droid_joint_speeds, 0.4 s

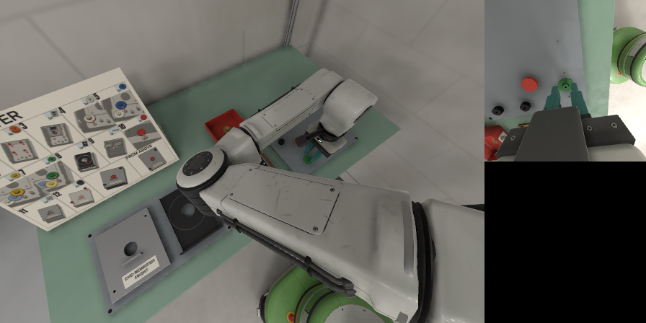R joints -34 59 102 121 -58 -96 2, 587 -184 36, 0 0 -100, -100 1 0, 24. Torso joints 511. Base. Head -34 64. Camera 493 160 543, 36 -25 -90, -57 -82 0

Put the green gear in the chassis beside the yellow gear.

[-0.01, -0.01, 0.02, -0.01, 0.02, 0.02, 0.01, 0.75, 0.000, 0.000, 0.000, 0.000, 0.00, 0.00]
